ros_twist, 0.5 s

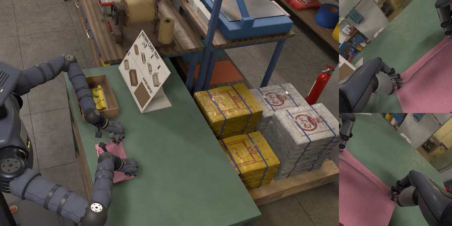R 532 -130 865, 5 2 -100, 99 16 5, 0, tips 16 39 125, 25 50 126, 3 48 125, -10 40 61, -21 40 55. L 530 70 864, 6 -2 -100, -99 12 -7, 0, tips 15 -37 125, 25 -48 125, 8 -50 126, -10 -40 60, -21 -39 55. Base. Camera 245 -1033 2270, 31 62 -72, 93 -34 11

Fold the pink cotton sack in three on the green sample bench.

right_twist: {linear: {x: -0.003, y: 0.001, z: 0.048}, angular: {x: 0.00, y: 0.00, z: 0.00}}
right_gripper: {position: 0.001}
right_thumb: {thumb_x: 0.000, thumb_y: 0.000, thumb_z: 0.000}
right_index: {index_x: 0.000, index_y: 0.000, index_z: 0.000}
right_middle: {middle_x: 0.000, middle_y: 0.000, middle_z: 0.000}
right_ring: {ring_x: 0.000, ring_y: 0.002, ring_z: -0.008}
right_little: {little_x: -0.001, little_y: 0.003, little_z: -0.005}
left_twist: {linear: {x: -0.003, y: 0.000, z: 0.048}, angular: {x: 0.00, y: 0.00, z: 0.00}}
left_gripper: {position: 0.000}
left_thumb: {thumb_x: 0.000, thumb_y: 0.000, thumb_z: 0.000}
left_index: {index_x: 0.000, index_y: 0.000, index_z: 0.000}
left_middle: {middle_x: 0.000, middle_y: 0.000, middle_z: 0.000}
left_ring: {ring_x: -0.002, ring_y: -0.003, ring_z: -0.004}
left_little: {little_x: -0.002, little_y: -0.004, little_z: -0.004}
cmd_vel: {linear: {x: 0.000, y: 0.000}, angular: {z: 0.000}}
